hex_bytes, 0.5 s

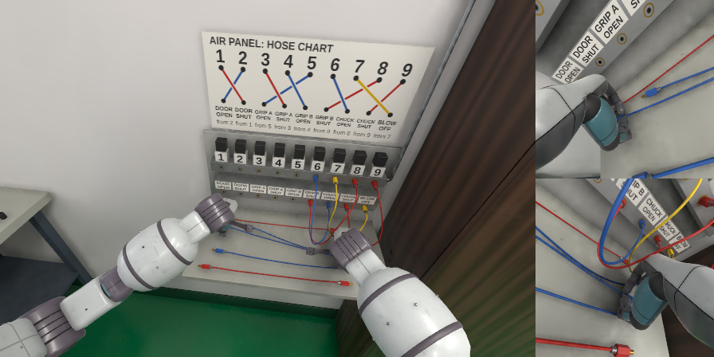R 274 702 468, 18 98 1, 29 -7 95, 0, tips 24 43 133, 27 72 135, 9 55 87. L -122 702 583, -16 98 9, -10 7 -99, 0, tips 24 -44 133, 27 -73 135, 8 -54 86. Base. Camera 708, 3 63 78, 100 -4 0

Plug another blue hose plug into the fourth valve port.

7DB80C765800800800FFF7FA8257F38047E27F88018017C37DE7F876D800800800FFF8067F37FC8008008008007F97CC800800800
